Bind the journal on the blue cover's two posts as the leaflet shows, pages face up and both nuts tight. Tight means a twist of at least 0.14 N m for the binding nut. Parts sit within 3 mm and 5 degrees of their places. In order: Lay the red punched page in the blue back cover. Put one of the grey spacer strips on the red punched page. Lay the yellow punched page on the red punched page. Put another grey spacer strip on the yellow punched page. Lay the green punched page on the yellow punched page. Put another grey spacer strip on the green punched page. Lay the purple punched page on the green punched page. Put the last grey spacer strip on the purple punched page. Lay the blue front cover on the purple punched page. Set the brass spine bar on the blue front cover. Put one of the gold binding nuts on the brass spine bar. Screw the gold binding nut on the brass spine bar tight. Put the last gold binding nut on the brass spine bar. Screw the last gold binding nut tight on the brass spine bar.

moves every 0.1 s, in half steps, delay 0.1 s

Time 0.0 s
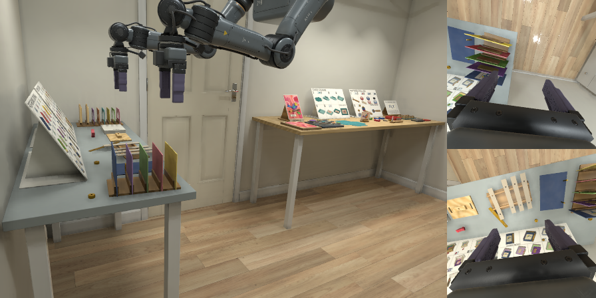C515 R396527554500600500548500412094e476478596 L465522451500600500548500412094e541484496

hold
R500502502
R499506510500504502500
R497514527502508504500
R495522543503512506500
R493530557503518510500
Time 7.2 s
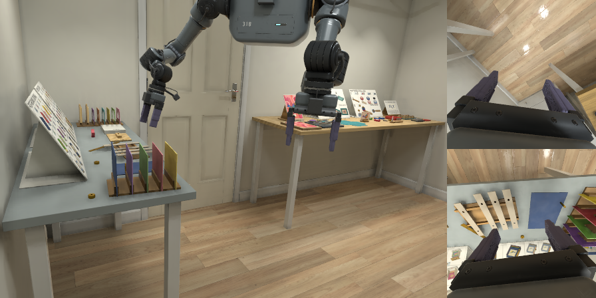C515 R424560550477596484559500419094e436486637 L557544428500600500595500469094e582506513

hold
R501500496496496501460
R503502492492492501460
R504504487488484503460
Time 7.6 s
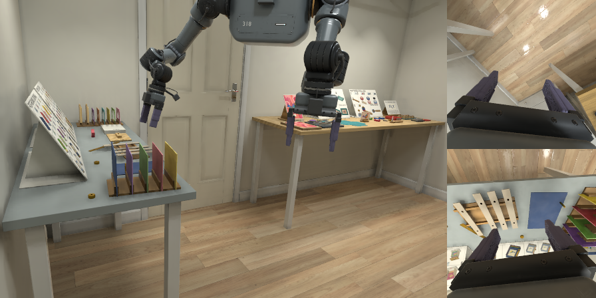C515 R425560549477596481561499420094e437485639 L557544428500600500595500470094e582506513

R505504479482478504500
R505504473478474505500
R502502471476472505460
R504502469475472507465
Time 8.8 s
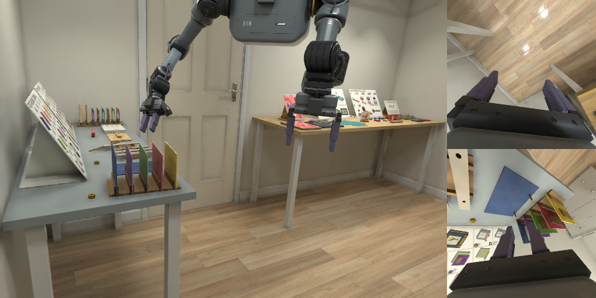C515 R428563531494571430595482474032e439480646 L557544429500600500595500470094e582505513

R510504470476472505500
R510504468478474505500
R512502466478474505500
R512502468476472505500
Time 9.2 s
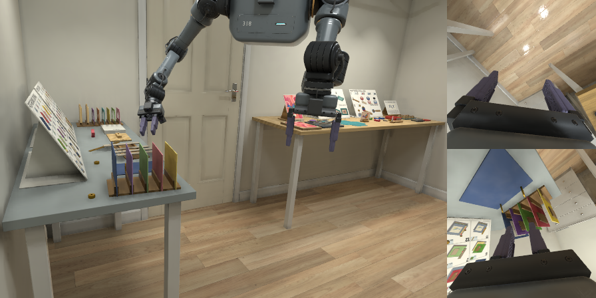C515 R431564524507558419599484498032e437483642 L557544429500600500595500470094e582505513

R510504468476472505500
R512504468478472505500
R514502468478472505500
R514504470479474507500
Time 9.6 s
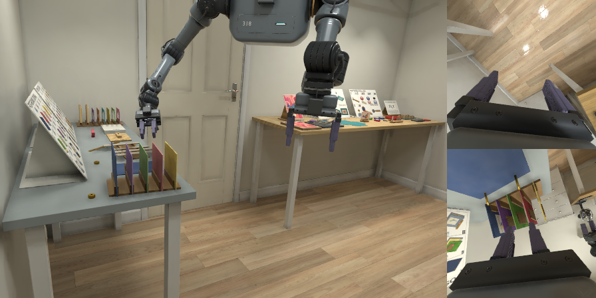C515 R433565517524543413597490521032e433487633 L557544429500600500595500470094e582505513

R517506472478474505500
R515506474482480504500
R509504477488486503500
R508504485
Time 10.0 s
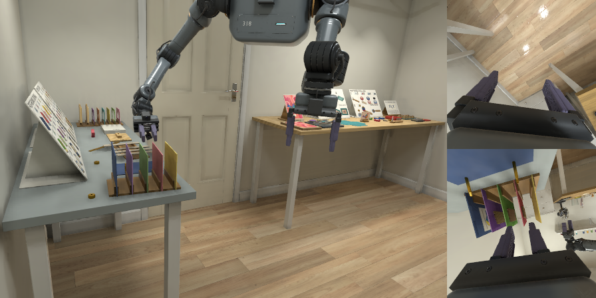C515 R436566510537532413592498538032e430490624 L557544428500600500595500470094e582505513

R503504492
hold
R500500500500498500500
hold
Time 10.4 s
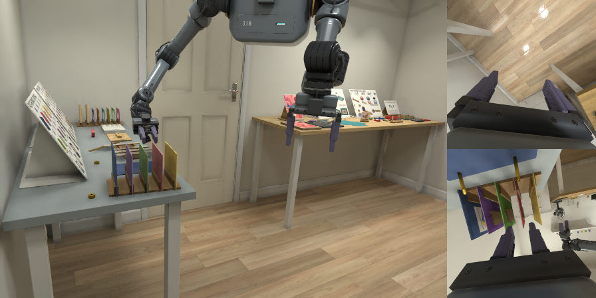C515 R437567509539531413592499540032e430491623 L557544429500600500595500470094e582505513

R500500500500500500500
hold
hold
hold
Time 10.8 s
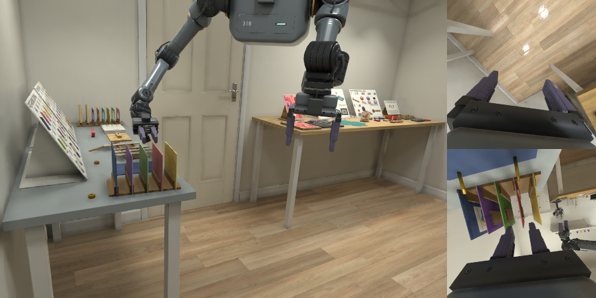C515 R437567509539531413591499541032e430491623 L557544429500600500595500470094e582505513

R503502494
R508506485
R515508472
R517510462
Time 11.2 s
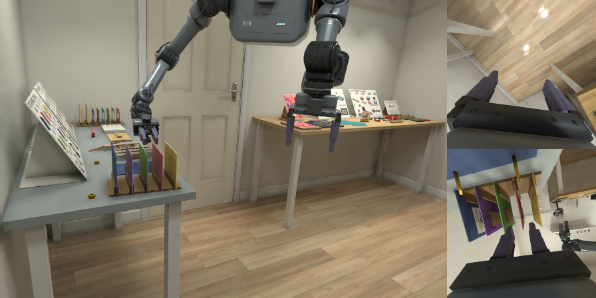C515 R439568505539531413591499541032e431493620 L557544429500600500595500470094e582505513

R518512464
R516512470
R510508481
R504504487
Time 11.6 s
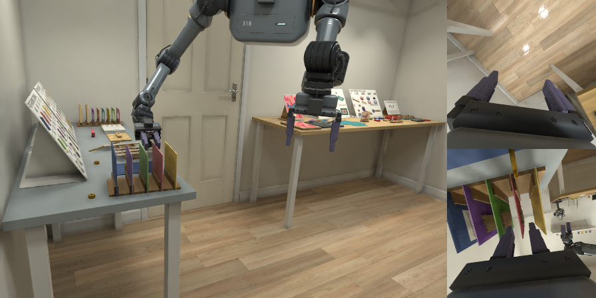C515 R442570499539530413591499541032e433497615 L557544428500600500595500470094e582505513

hold
hold
R500500500500500500468
hold
hold
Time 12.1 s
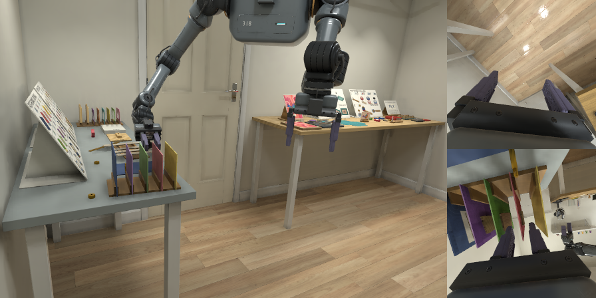C515 R442570498539531413591499541030e433497614 L557544429500600500595500470094e582505513

hold
hold
hold
hold
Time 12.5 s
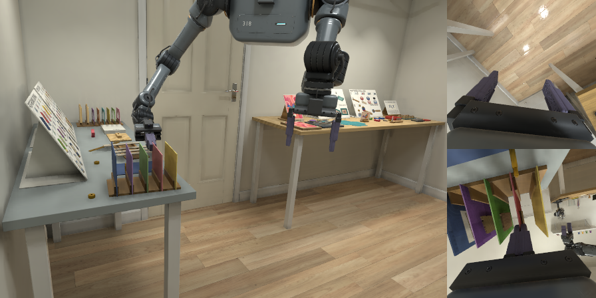C515 R442570498539531413591499541001e433497614 L557544428500600500595500470094e582505513

R500496502
R498490502
R500484500
R500480500
R502482500
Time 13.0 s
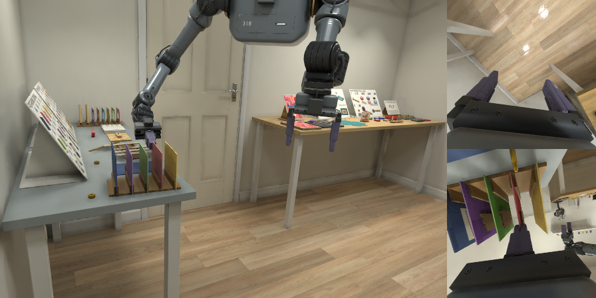C515 R442568498539531413591499540001e432496616 L557544429500600500595500470094e582505513

R502486500
R502492500
hold
hold
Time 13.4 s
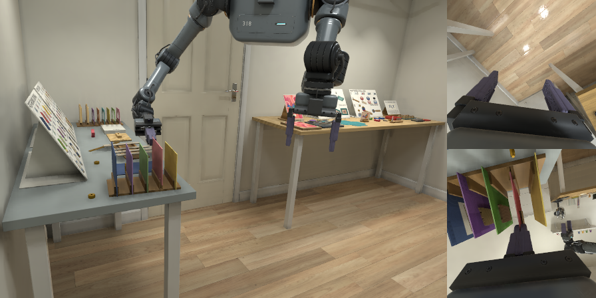C515 R442565498539531413591499540001e432495617 L557544429500600500595500470094e582505513

R500500500500500498500
Re486492498
Re473482493
Re473478491
Re474478489
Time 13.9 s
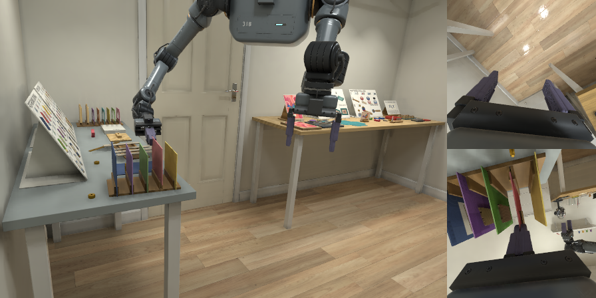C515 R442565498539530413592499540001e427492616 L557544429500600500595500470094e582506513

R502496502e477480495
R501488504
R496478519
R485470538
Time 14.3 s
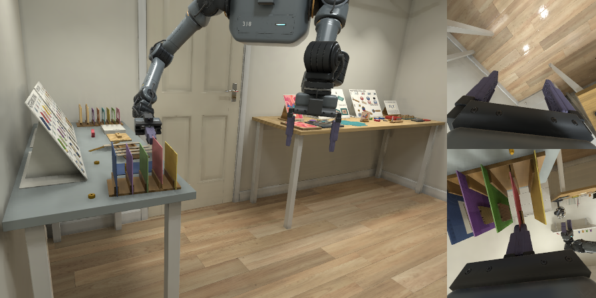C515 R442563499539530413592499540001e424488617 L557544428500600500595500470094e582506513

R475466554499504496500
R473468558497508490500
R480476551494514485500
R484480536491520479500
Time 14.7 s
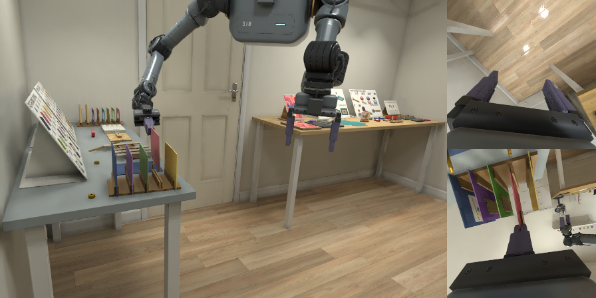C515 R437556510536528411593495536001e422480627 L557544429500600500595500469094e582506513

R490482530491524475500
R492482531489524473500
R492482531489524473500
R494482529491524475500
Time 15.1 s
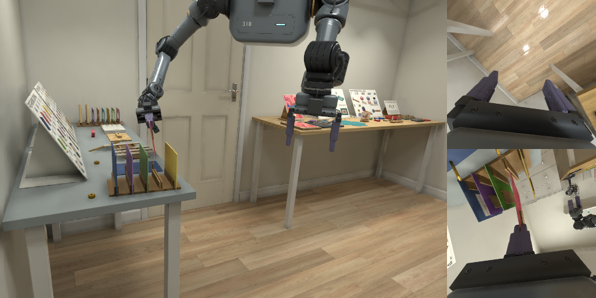C515 R435552518524515404595479521001e432483637 L557544429500600500595500470094e582506513

R496484529491524475500
R496486531491524473500
R498488531491524473500
R498488531489524475500
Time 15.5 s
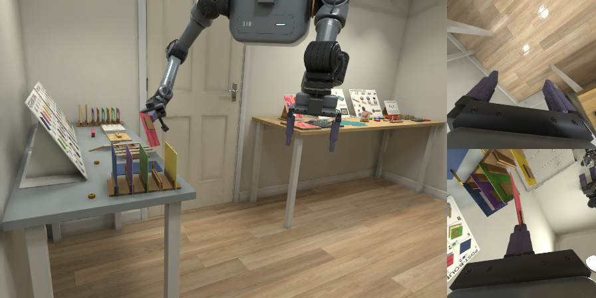C515 R434549524508505400592461505001e444485645 L557544429500600500595500470094e582506513

R500492528489524475500
R504496528491524475500
R503500526491524475500
R501504524491524473500
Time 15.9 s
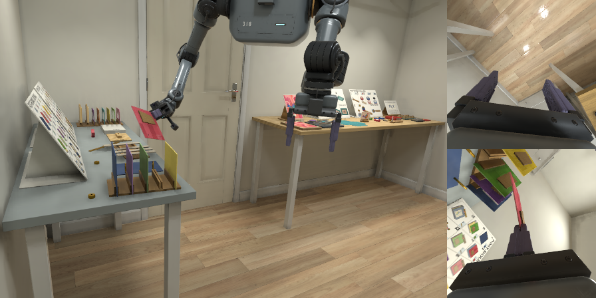C515 R434548531490498401582444493001e459489650 L557544429500600500595500470094e582506513

R501508522491524473500
R503510522491524475500
R503514520491524475500
R502518516491526475500
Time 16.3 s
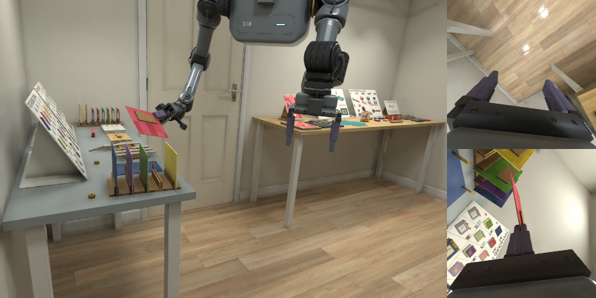C515 R435549536471495404567428483001e474492651 L557544429500600500595500470094e582506513

R502524512491524475500
R499530510489524475500
R495534509489524475500e557524471
R499540506491524475500e554522467
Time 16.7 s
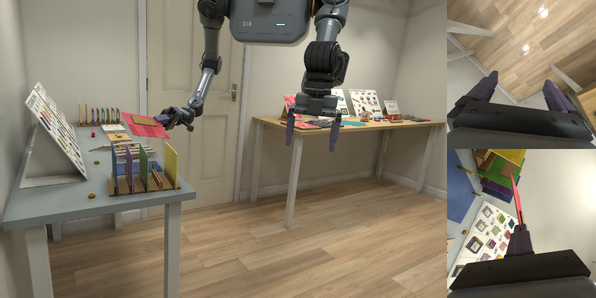C515 R435555538453495412548415479001e489497646 L557544429500600500595500470094e582506513

R498546502493524475500e555524459
R498552500491524473500e552526451
R495558495491524475500
R493566489493524475500
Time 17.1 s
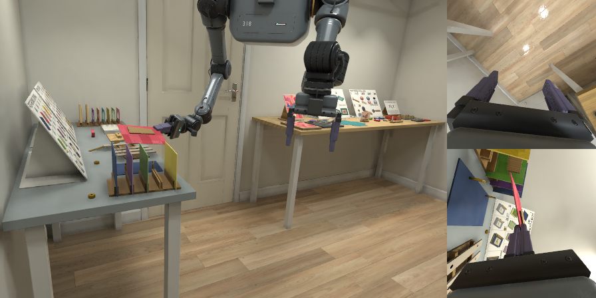C515 R434566539437500422526406479001e500503635 L557544429500600500595500470094e582505513

R494564487493520477500e524530438
R493554491494516485500e510524448
R492536497497510490500
R496520499
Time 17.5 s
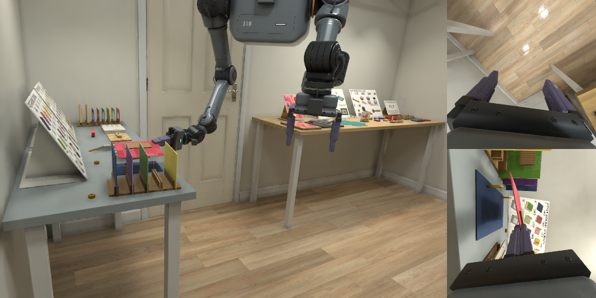C515 R433579537427506432510402481001e503509623 L557544428500600500595500470094e582506513

hold
R500502500
hold
R500500500
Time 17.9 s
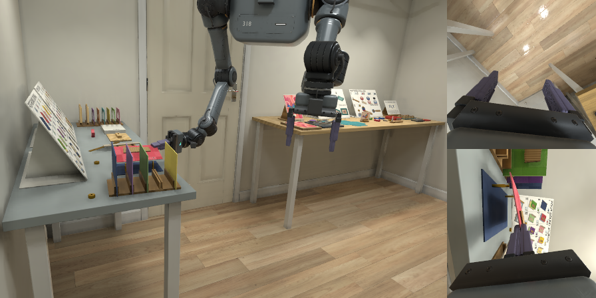C515 R432581537427507432508402481001e503509623 L557544429500600500595500470094e582505513

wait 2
R498504498
R498510496
R498512496
R500510500
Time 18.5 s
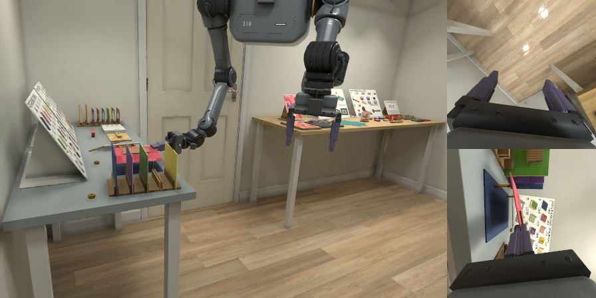C515 R432582536427507432508402481001e502510621 L557544428500600500595500470094e582505513

R502508502
R502504502
R502504502
R504502501
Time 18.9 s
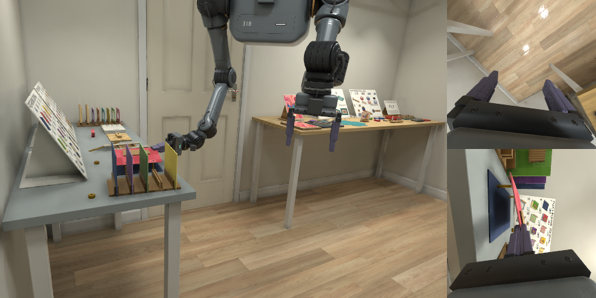C515 R432584536427507432508402481001e502510620 L557544429500600500595500470094e582505513

R502502500
hold
R498504498
R496506497
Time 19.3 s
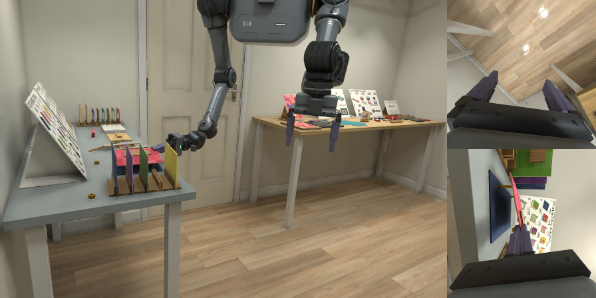C515 R432584536427507432508402481001e502510620 L557544429500600500595500470094e582505513

R498506496
R500506500
R500510502
R498514500
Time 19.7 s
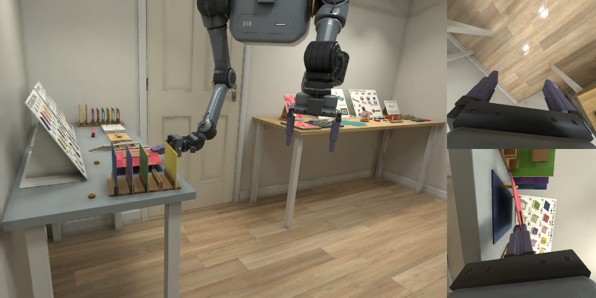C515 R432586536427507432508402481001e501511618 L557544429500600500595500470094e582505513

R498518498
R502522498
R502520500
R500516500
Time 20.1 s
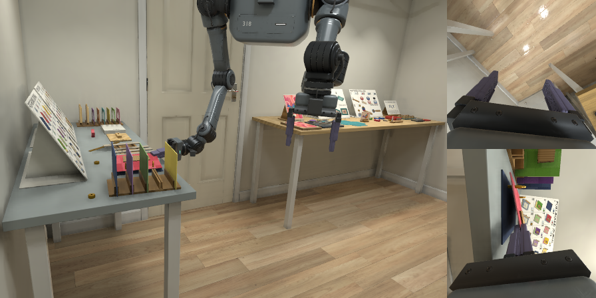C515 R432590536427507432508402481001e500513614 L557544428500600500595500470094e582505513

hold
R500502500
hold
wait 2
R500500500500502500514
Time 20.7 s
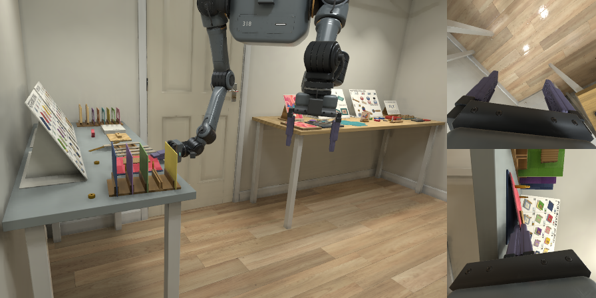C515 R432591536427507432508402481001e500513613 L557544429500600500595500470094e582505513

R500500500500502500508
hold
hold
hold
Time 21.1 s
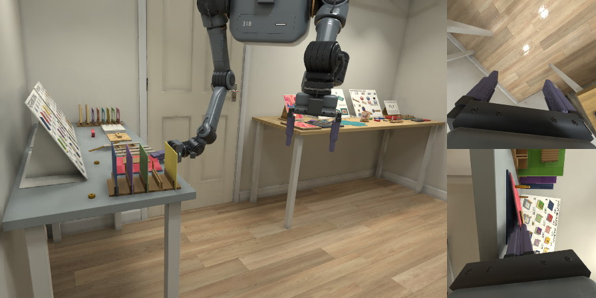C515 R432591536426507433508402481012e500513613 L557544429500600500595500470094e582505513

hold
R502500504
R509502511
R519500522502498500500
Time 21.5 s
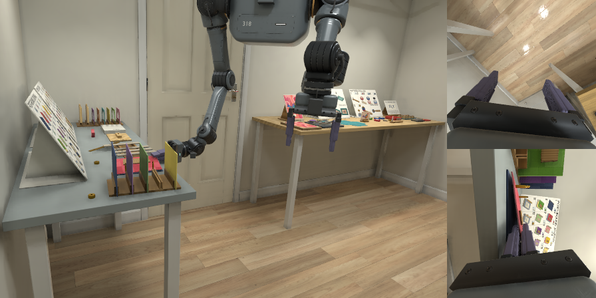C515 R433592537426507433508402481008e501513613 L557544428500600500595500470094e582505513

R528496531
R525490535506496499500
R512484533514492498500
R494478531520488496523
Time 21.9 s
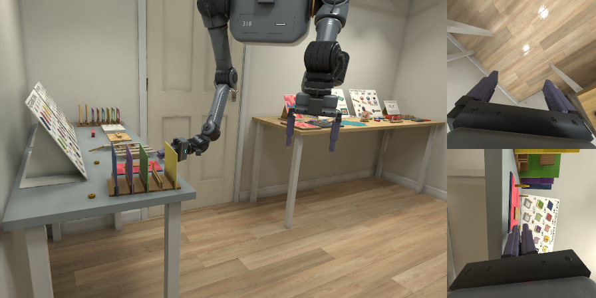C515 R438589544429512431508403476008e503509623 L557544428500600500595500470094e582505513

R481474525526484495500
R474472521530480494500
R472476518529480492500
R472480518529480492500
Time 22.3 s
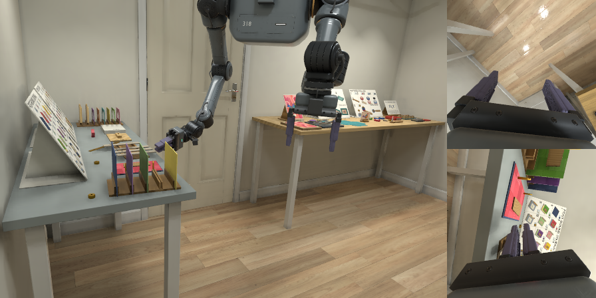C515 R433584549439530426508410457026e495500641 L557544429500600500595500470094e582505513

R472482518531480494500e433458559
R472484518531480494500e430458549
R474486515530480494500e430460539
R473488513530482494500
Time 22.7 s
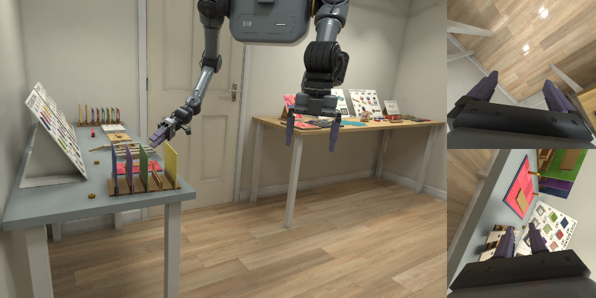C515 R427580553453550428511422438031e480491652 L557544429500600500595500470094e582505513

R473492511531482492500
R473496509531480492500
R475498509530480494500
R477498507530482494500
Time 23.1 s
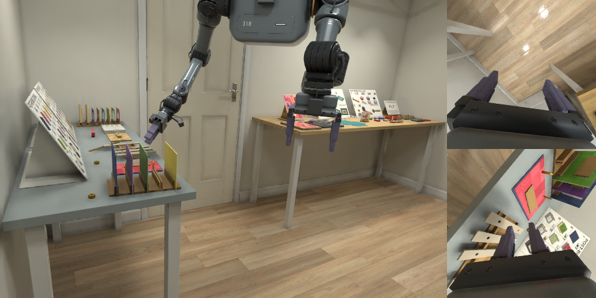C515 R421579555466569436518438424031e464484656 L557544429500600500595500470094e582505513

R480498504531482492500
R480500504531480492500
R480500503529480492500
R484502500531482492500
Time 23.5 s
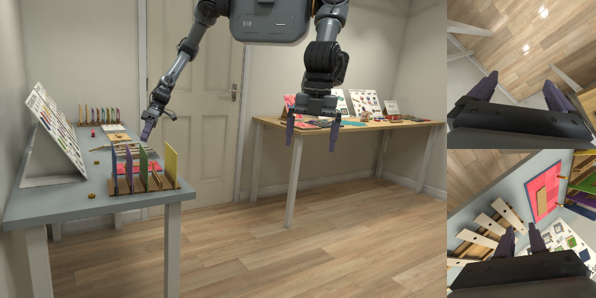C515 R417579556479584449527455415031e448478653 L557544429500600500595500469094e582505513

R484502500531482494500
R486502498531480494500e426488453
R487504496531480492500e426492443
R489506491531482492500
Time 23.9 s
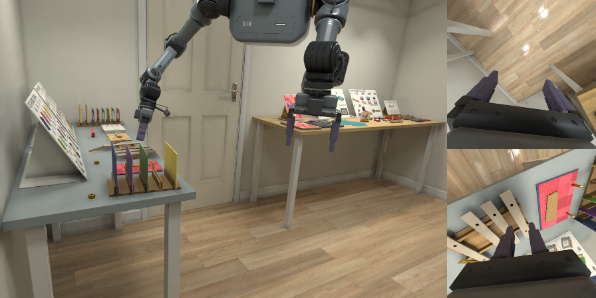C515 R413579556489594468538474411031e432476643 L557544429500600500595500470094e582506513

R493506491531482492500
R495506489531480492500
R495506489531480492500
R495508489526484495500
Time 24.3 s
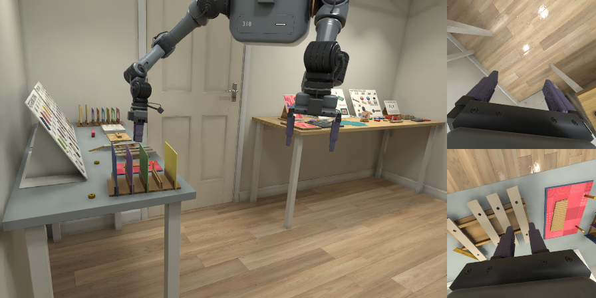C515 R412581554497599490550493413031e422479628 L557544429500600500595500470094e582506513

R497510490520488496500
R501510496514492496500
R502508498
hold
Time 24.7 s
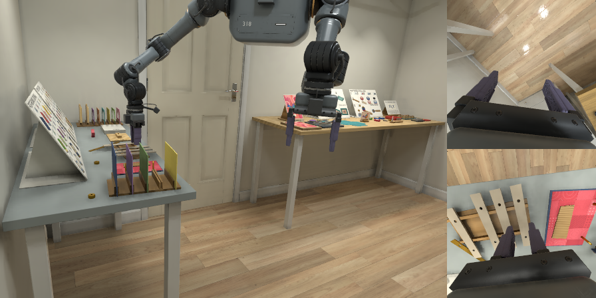C515 R411582553500600500555500416031e420482619 L557544428500600500595500470094e582506513

hold
hold
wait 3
R502510498
R502520498
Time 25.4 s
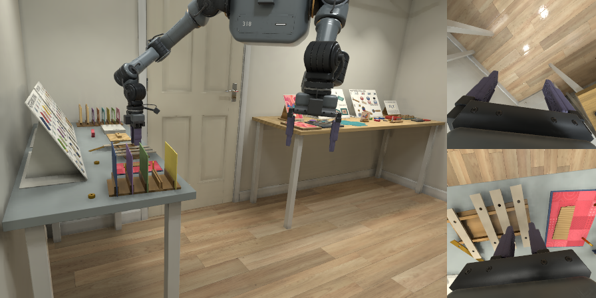C515 R411583553500600500555500416031e420483619 L557544429500600500595500470094e582506513

R502530498
R504538498
R504536498
R504530498
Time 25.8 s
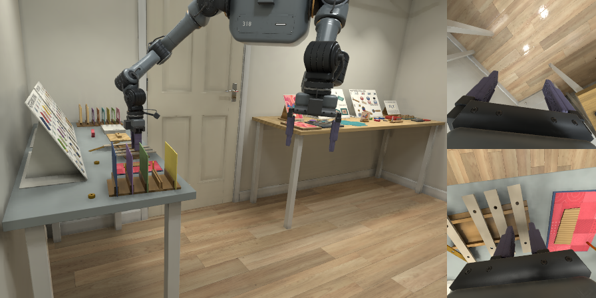C515 R412590552500600500555500416031e423487617 L557544429500600500595500470094e582506513

R502520498
R502510498
R500504500
hold
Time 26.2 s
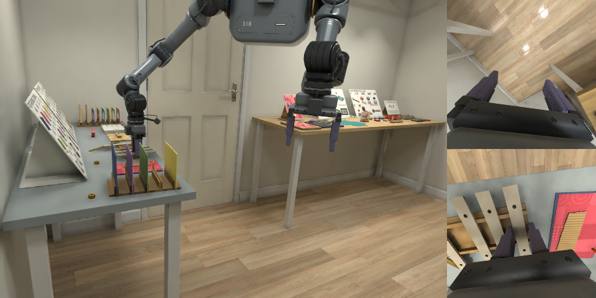C515 R412594552500600500555500416031e424489616 L557544428500600500595500470094e582506513

hold
R500500500500500500469
hold
hold
hold
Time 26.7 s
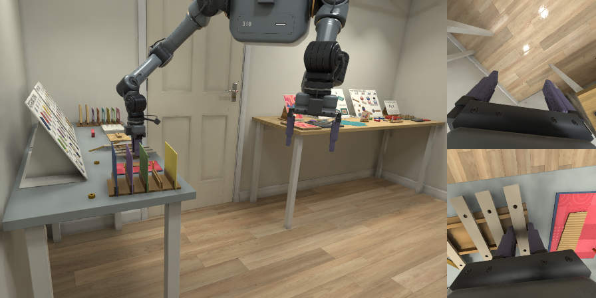C515 R412594552500600500555500416023e424489616 L557544429500600500595500470094e582506513

hold
hold
R500492500
R502484498
R504476485498502498500
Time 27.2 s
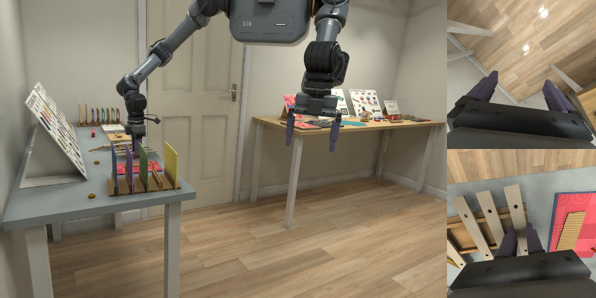C515 R412592551500600500555500416023e423488617 L557544429500600500595500470094e582506513

R510472466496504497500
R517470441494508497500
R526472422494510497500
R529476412491510495500
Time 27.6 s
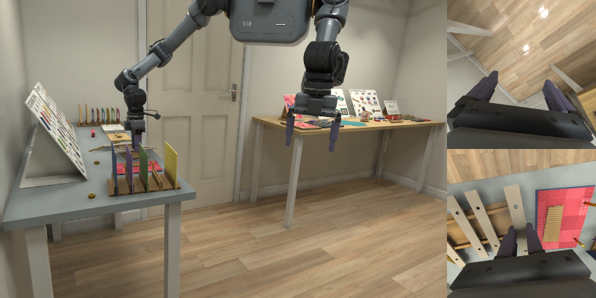C515 R416586540502600496550495414023e424491611 L557544429500600500595500470094e582506513

R529482410491510495500
R527490414491510495500
R526498418494508497500
R520504435496506499500
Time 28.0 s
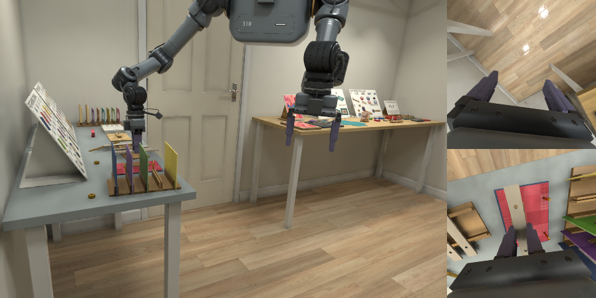C515 R422583521505599489544488411023e427497599 L557544429500600500595500470094e582506513

R514508454496504499500
R509508477
R505506493
hold
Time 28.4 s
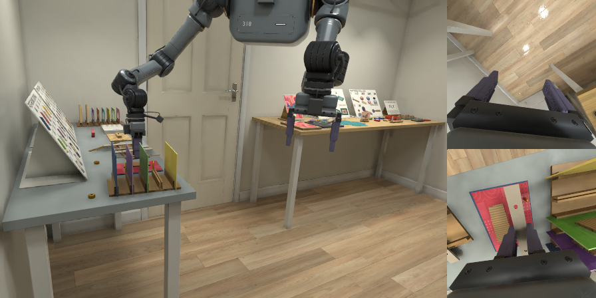C515 R424585514506599487542486410023e429499594 L557544428500600500595500470094e582506513

hold
R500500500
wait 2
R508504485500502500500
R515506474500502498500
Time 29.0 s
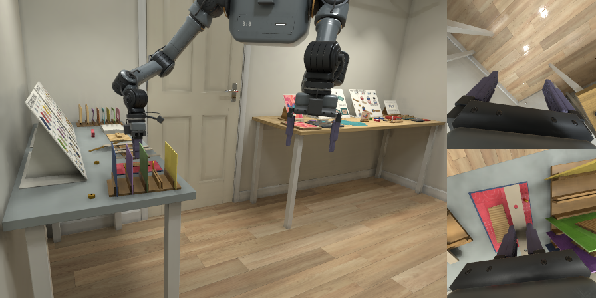C515 R425585513506599487541486410023e430499593 L557544429500600500595500469094e582506513

R515506474
R508504483
R505506491502502500500
R502510498
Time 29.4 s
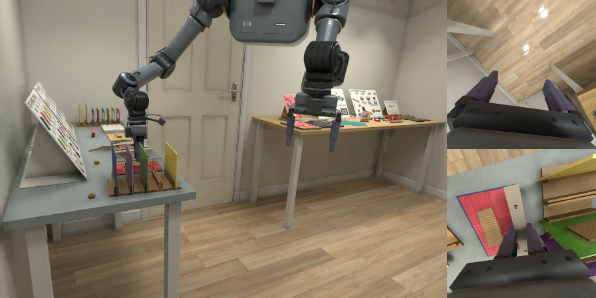C515 R427587509506599488541486410023e431501589 L557544429500600500595500470094e582506513

R502512500500500500500
R502514502
R502518502
R500522500
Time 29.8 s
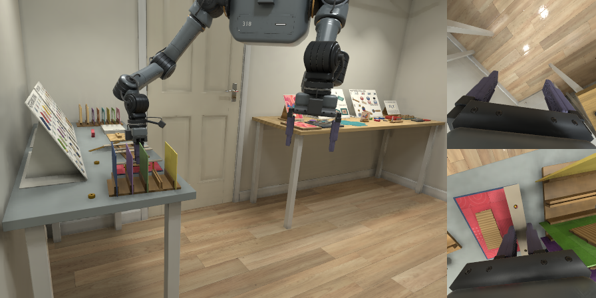C515 R427590509506599488540487410023e432501589 L557544429500600500595500470094e582506513

R500524500
R500528500
R500518500
hold
